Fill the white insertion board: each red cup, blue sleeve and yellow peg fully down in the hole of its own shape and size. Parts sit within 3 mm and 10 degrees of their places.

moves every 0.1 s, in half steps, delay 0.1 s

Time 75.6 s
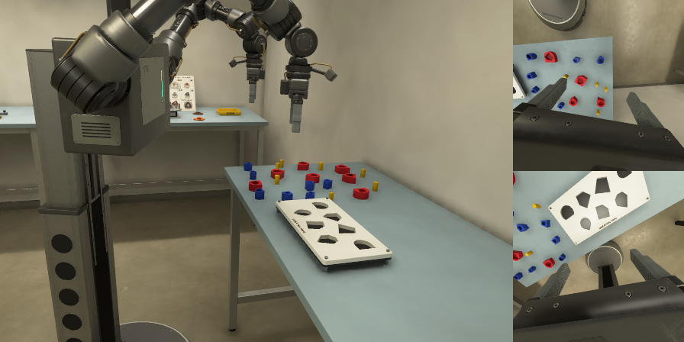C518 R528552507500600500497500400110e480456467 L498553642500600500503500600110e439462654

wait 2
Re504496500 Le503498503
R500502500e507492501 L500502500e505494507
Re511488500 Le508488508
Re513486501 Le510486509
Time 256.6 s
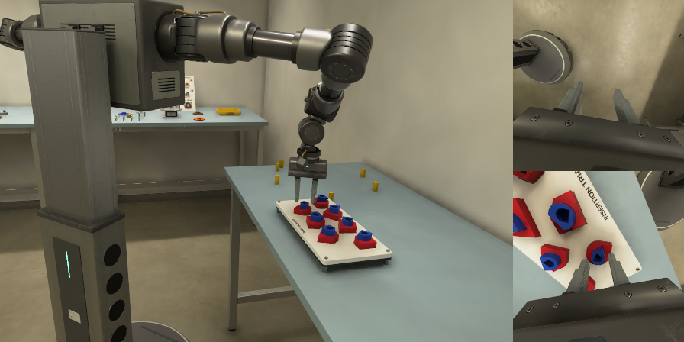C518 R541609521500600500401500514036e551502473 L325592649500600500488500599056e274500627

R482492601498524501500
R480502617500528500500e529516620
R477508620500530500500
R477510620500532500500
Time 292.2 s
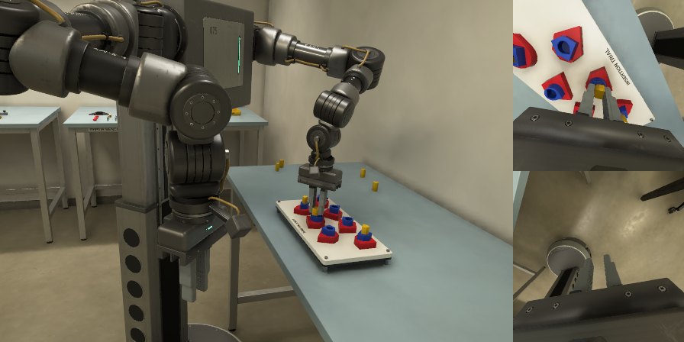C518 R482592376500600500457500410020e428502359 L547610497500600500417500556016e580512540

L500500500500500500510
hold
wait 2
L500498500
L500484500
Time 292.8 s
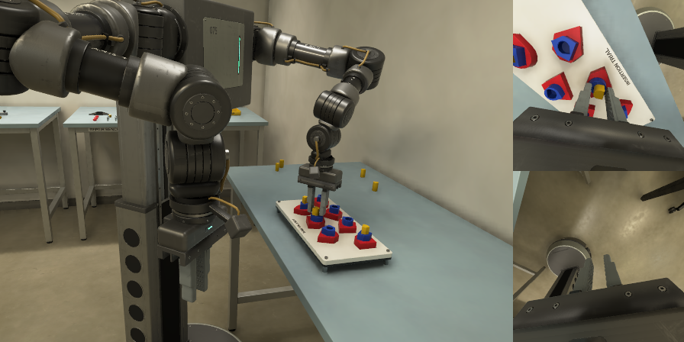C518 R482592376500600500457500410020e428502359 L547610497500600500417500556026e580512540

L501470502
L506462510500498500500
L515462526500494500514
L534474555500486500500
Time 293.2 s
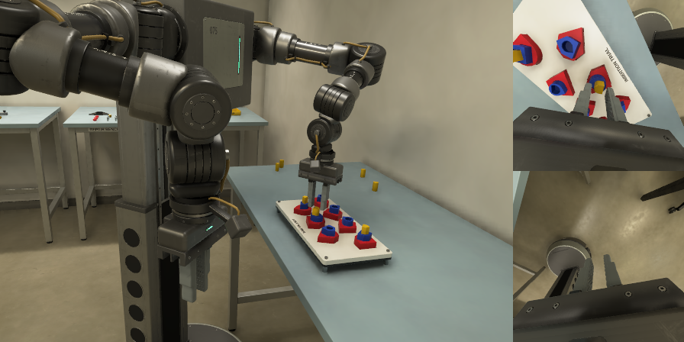C518 R482592376500600500457500410020e428502359 L548604499500600500417500555026e582507543

L551488580500480500500
L563500597501476502500e524490614
L568504604500474500500e518492625
L565508609500472500500e509492629
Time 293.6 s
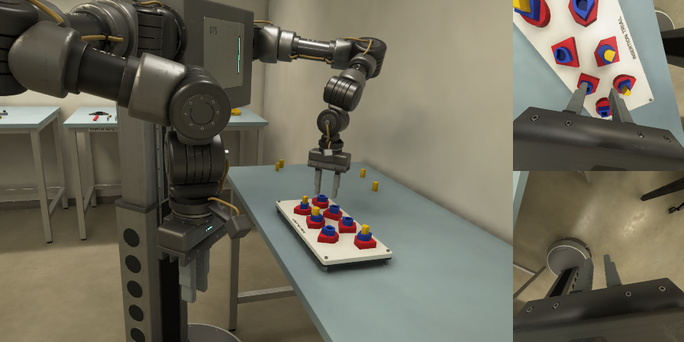C518 R482592376500600500457500410020e428502359 L557602513500600500410500545040e586505559

L561508609500472500500
L555508611500472500500
L549508612500474500500
L541508617500474500500
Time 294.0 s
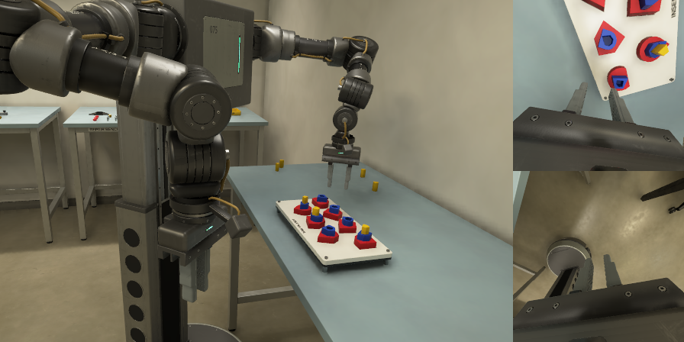C518 R482592376500600500457500410020e428502359 L571603538500600499403500523040e585503593

L533508621500472500500
L521510623502472499500e457494614
L513510623502472499500
L504508622500472500500
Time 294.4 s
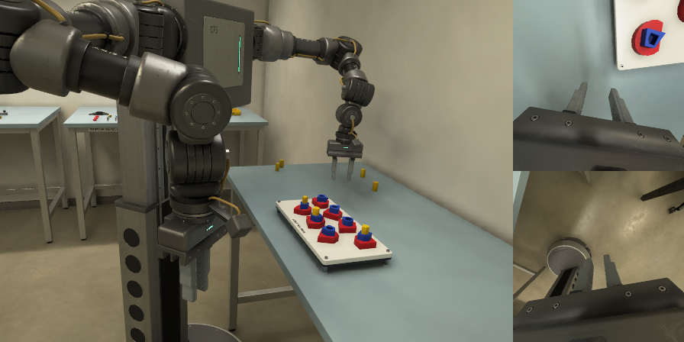C518 R482592376500600500457500410020e428502359 L577605560500600499400500506040e578503612

L497506621500472500500
L487508625500472500500
L478508622500474500500
L465510617500472500500
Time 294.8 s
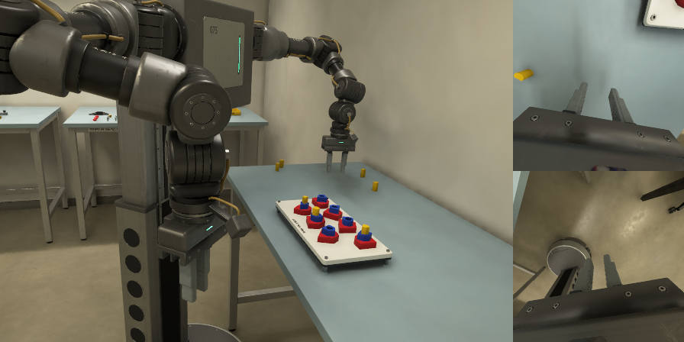C518 R482592376500600500457500410020e428502359 L576607589500600499401500483040e558503640

L454508613502472499500
L444508608502472499500
L433508604500472500500
L422508598500470500500
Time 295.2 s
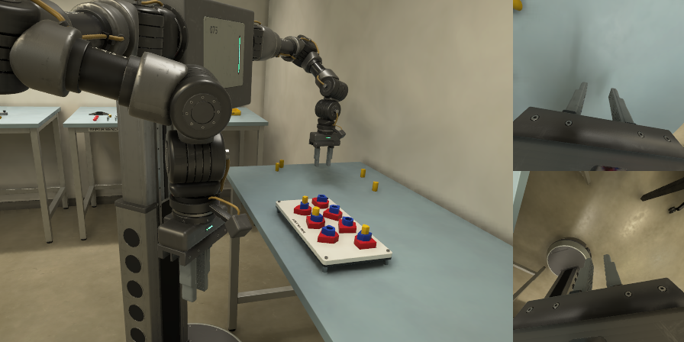C518 R482592376500600500457500410020e428502359 L566609613500600500407500464040e537502656

L416508590500472500500
L409508582500474500500
L405508574500474500500e388482532
L408508569500474500500e390484522
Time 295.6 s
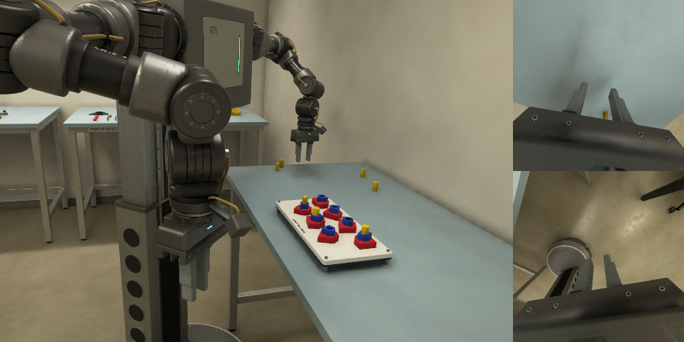C518 R482592376500600500457500410020e428502359 L548611631500600499416500446040e513499665

L418510563500478500500e406486518
L433512552500482500500e427490511
L447516540500486500500e447496507
L467516525500490500500e468500502
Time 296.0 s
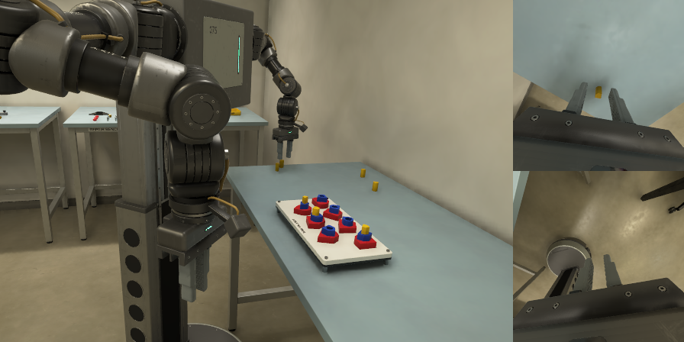C518 R481592376500600500457500410020e428502359 L533613642501600500424500435040e499497667

L485514515
L494510507
hold
hold
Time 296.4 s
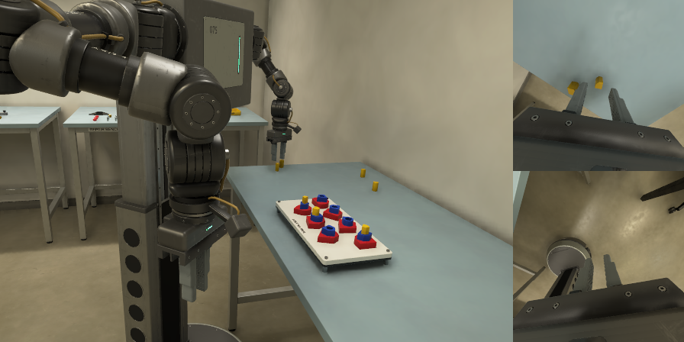C518 R482592376500600500457500410020e428502359 L528616646501600499427500431040e495497667

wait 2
L500508500500498500488
L500516500500496500500
L501526502
L500532500
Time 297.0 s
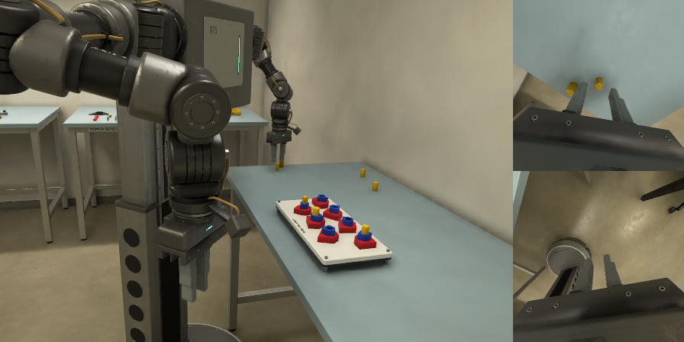C518 R482592376500600500457500410020e428502359 L528617646501600500428500430039e496498667

L500528500
L500518500
hold
hold
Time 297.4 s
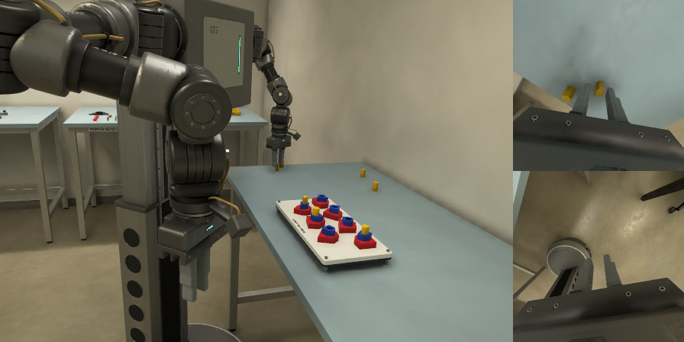C518 R482592376500600500457500410020e428502359 L528623646500600499428500430028e500501667

hold
L500500500500500500482
hold
hold
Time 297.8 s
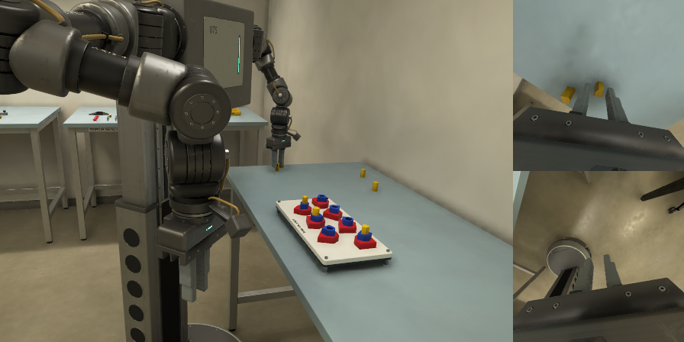C518 R482592376500600500457500410020e428502359 L528623646501600500428500430028e500501667

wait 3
L498500501500500500497
L500500500500500500506
hold
L500500500
hold
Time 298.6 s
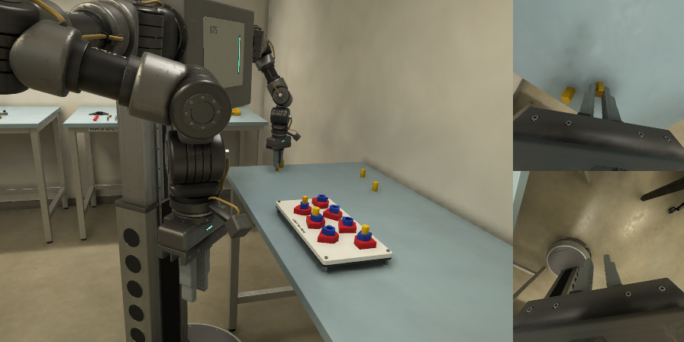C518 R482592376500600500457500410020e428502359 L528623646501600500428500430013e500501667

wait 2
L502484499e487496501
L508468494500498500500e481490501
L529456475500494500500e502490499
L552454454500490500500e533494497
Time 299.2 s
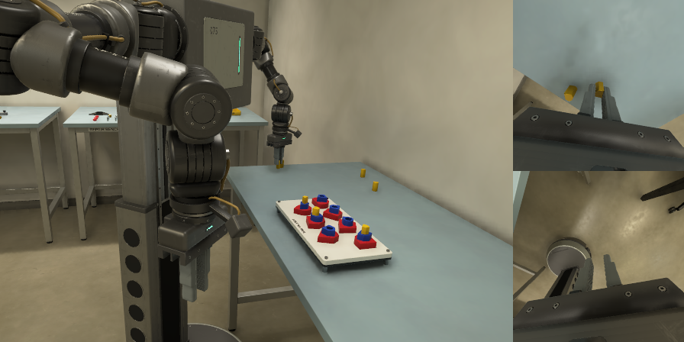C518 R482592376500600500457500410020e428502359 L529619645501600499429500429013e498500667

L575464436501486502500
L592474424501484502500
L593484417501484502500
L590486414500484500500
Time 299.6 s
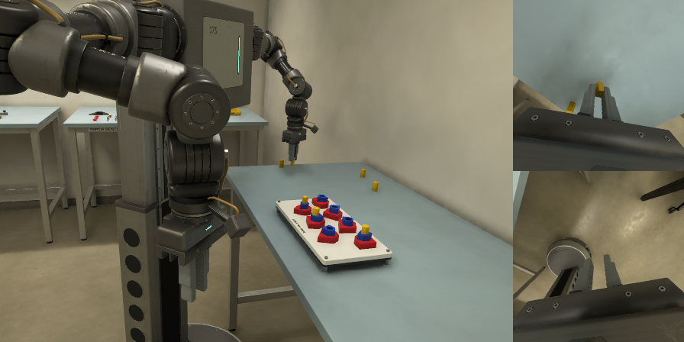C518 R482592376500600500457500410020e428502359 L548611629500600500438500422013e517500664

L580486408500484500500
L574486402500482500500
L562486396500482500500
L556486390500484500500
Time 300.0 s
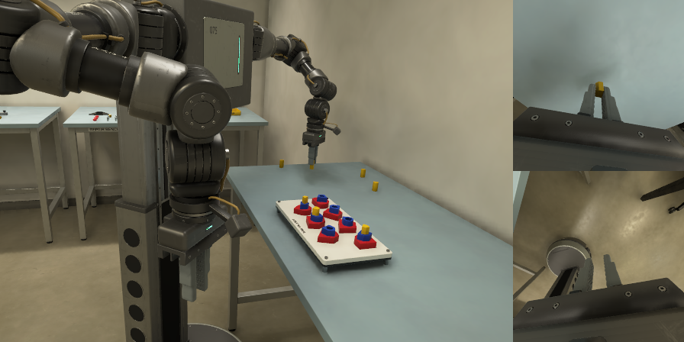C518 R482592376500600500457500410020e428502359 L563608609500600500448500414013e541503654

L545486386500484500500
L535486383500482500500
L523486380500482500500e595504406
L511486381500482500500e587502398
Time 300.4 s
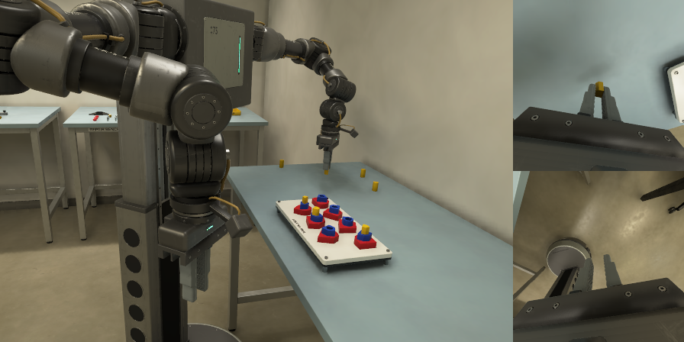C518 R482592376500600500457500410020e428502359 L571606585500600500459500409013e562505636

L495484379500482500500e581500392
L479484379500482500500e572506387
L466484384500482500500e564500380
L456486386500482500500e558496369
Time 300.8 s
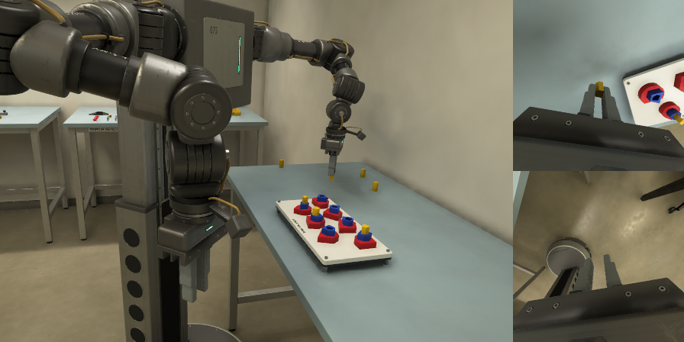C518 R482592376500600500457500410020e428502359 L568602560500600500471500404013e578505612

L450488397500484500500e545498370
L450492408500486500500e534500379
L457496423498488501500
L465502439498490501500
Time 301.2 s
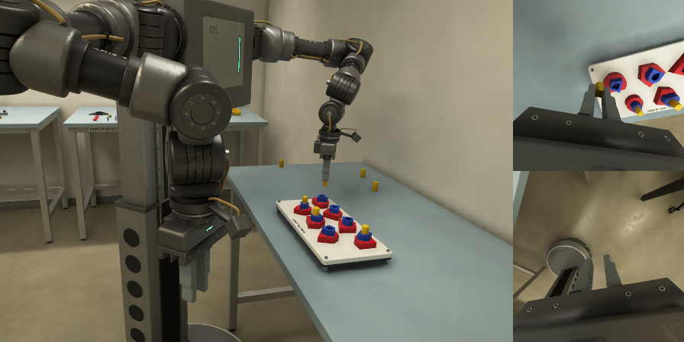C518 R482592376500600500457500410020e428502359 L560601542501600500480501402013e585505592

L477508460500492500500
L486512478500496500500
L495510489
hold
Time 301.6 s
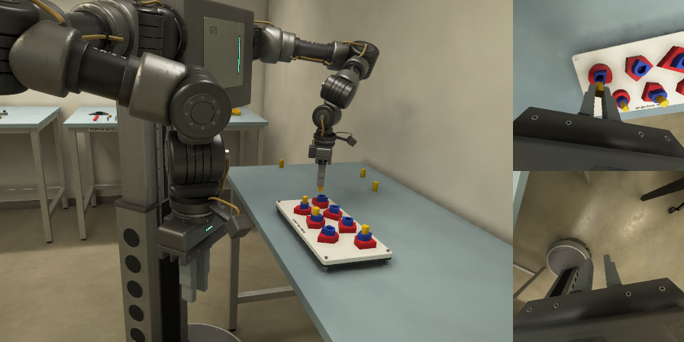C518 R482592376500600500457500410020e428502359 L555603534500600500485500401013e586508579

hold
L499500503
hold
hold
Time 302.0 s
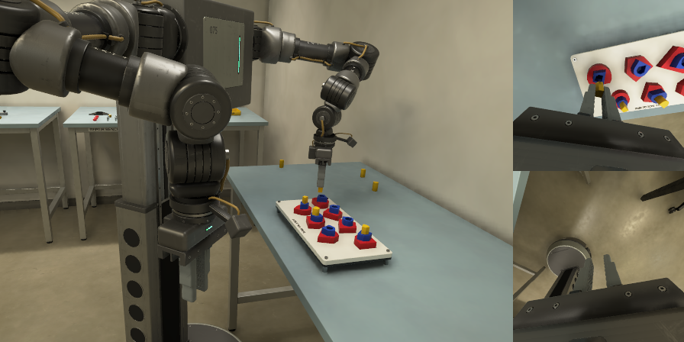C518 R482592376500600500457500410020e428502359 L555603534500600500485500401013e586508579

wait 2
L503504501
L504506500
L507508501
L507508501
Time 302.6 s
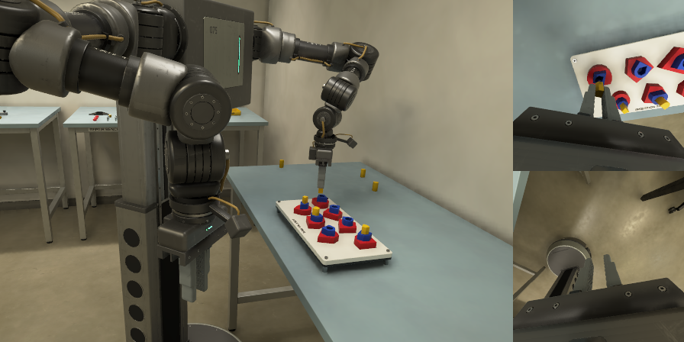C518 R482592376500600500457500410020e428502359 L556604534500600500484500401013e586509579

L507508501
L504508500
L503508501
L500510500
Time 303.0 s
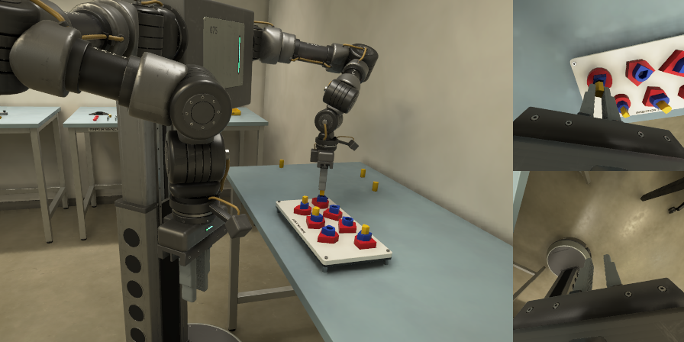C518 R482592376500600500457500410020e428502359 L557606534500600500485500401013e586510580

L500510500
L500510500
L500512500
L500512500
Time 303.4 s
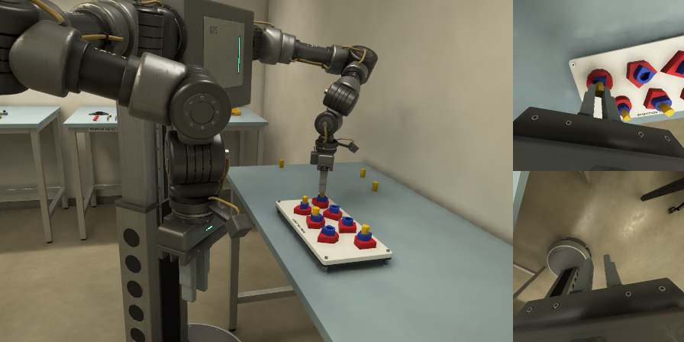C518 R482592376500600500457500410020e428502359 L557608534500600500485500401013e586511580

L500510500
L500508500
L500508500
hold
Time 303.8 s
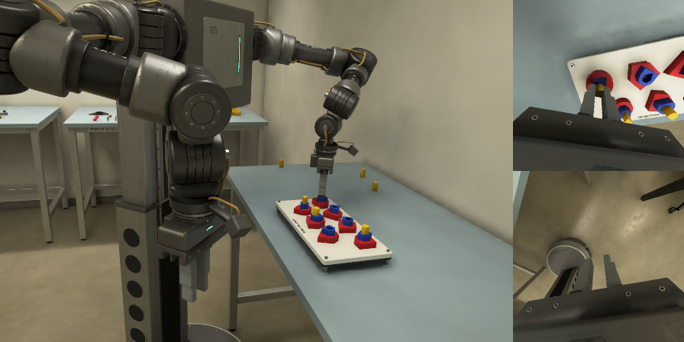C518 R482592376500600500457500410020e428502359 L557610534500600500485500401013e585513580

hold
hold
L498500501500500500510
hold
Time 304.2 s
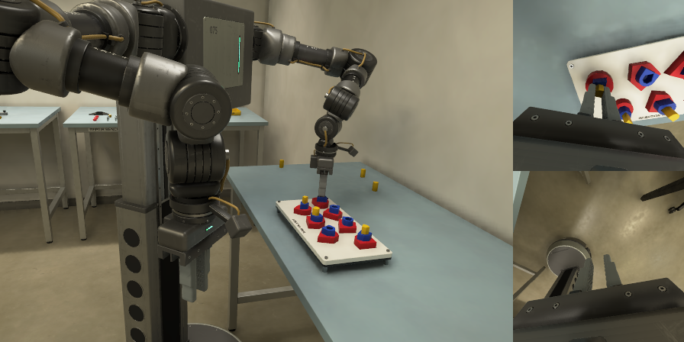C518 R482592376500600500457500410020e428502359 L557610534500600500485500401013e585513580

hold
L501500502
L501492502
L500478500
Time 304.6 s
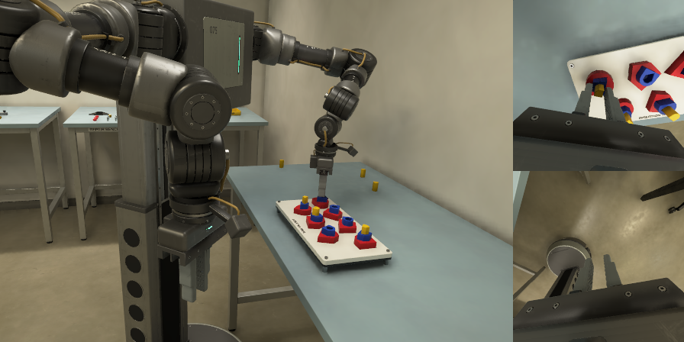C518 R482592376500600500457500410020e428502359 L557610534500600500485500401023e585514580

L503466503
L507462512
L520470537501502502519
L539482566501504502500
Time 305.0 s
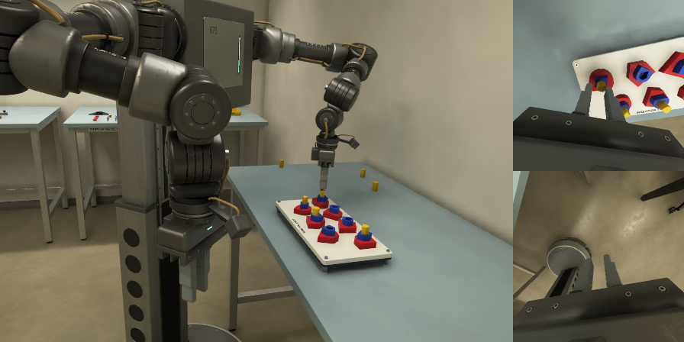C518 R482592376500600500457500410020e428502359 L559603537500600500484500401023e586508585

L553496590501506502500e479476611
L560506603500508500500
L560510603500508500500
L561512604500506500500
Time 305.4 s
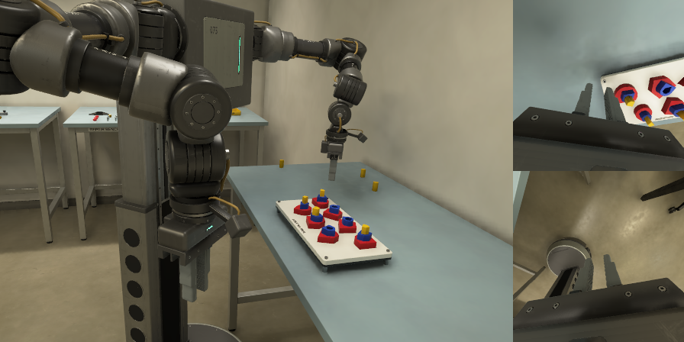C518 R482592376500600500457500410020e428502359 L571603557499600500479500402034e579504609

L562510602499506498500
L562512602499508498500
L562512602502508499500
L562512606502506499500e459490558
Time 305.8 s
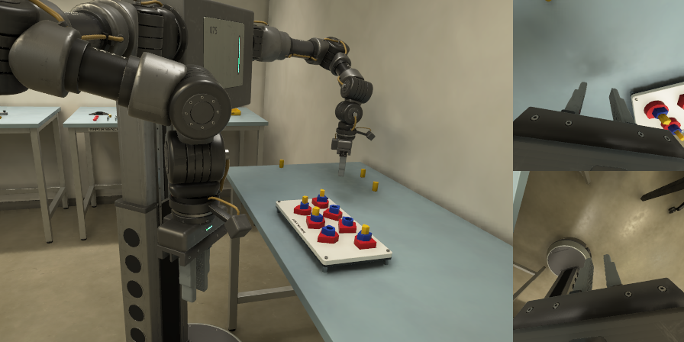C518 R482592376500600500457500410020e428502359 L584606579500600500474500403042e569504628

L560512603500506500500e464492548
L562510602500508500500e472492536
L562510602500508500500
L563510604501506497500
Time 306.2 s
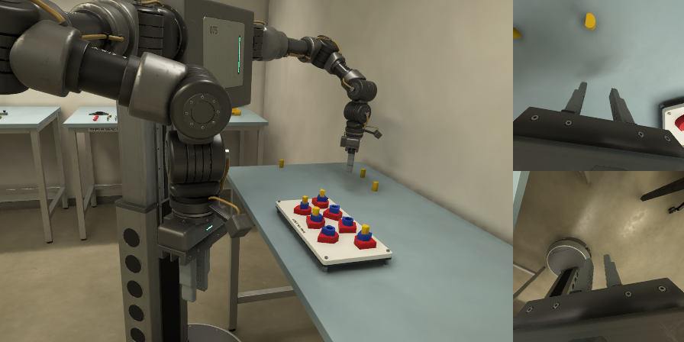C518 R482592376500600500457500410020e428502359 L595608598499600500470500405042e564502634

L560512603501506497500
L560512603502508499500
L559512599500508500500
L558512591500506500500
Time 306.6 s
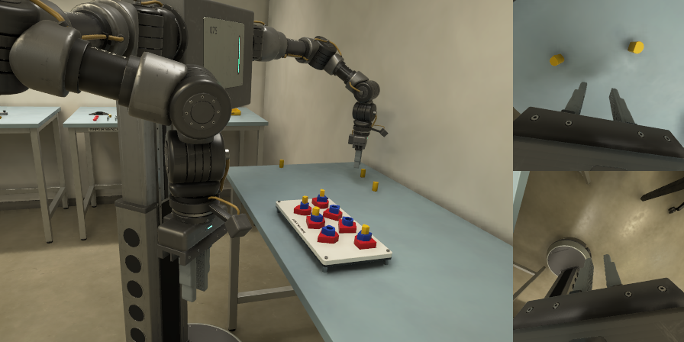C518 R482592376500600500457500410020e428502359 L609611622499600500465500406042e562504636

L549514579502504499500
L540516564501504497500
L528518545501504497500
L516516528
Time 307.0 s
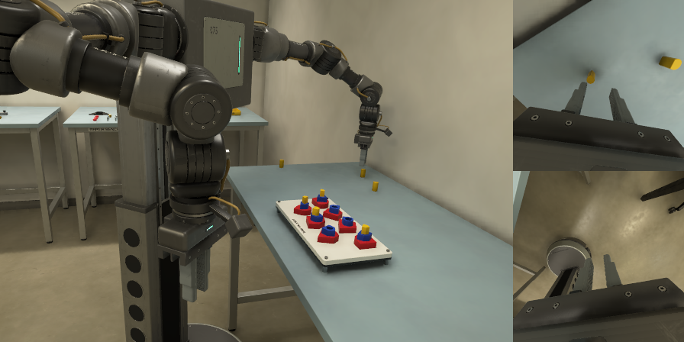C518 R482592376500600500457500410020e428502359 L617613635500600500462500407042e565507632

L507512512
L502508504
hold
L500500500500500500500
